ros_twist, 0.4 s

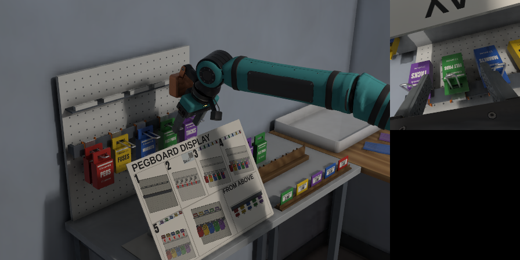R 749 255 1081, 50 8 -86, -16 99 0, 73. Camera -416 1041 1672, 75 -53 -40, -57 -82 0

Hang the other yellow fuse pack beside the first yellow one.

twist: {linear: {x: 0.029, y: -0.224, z: -0.042}, angular: {x: 0.00, y: 0.00, z: 0.00}}
gripper: {position: 0.072}
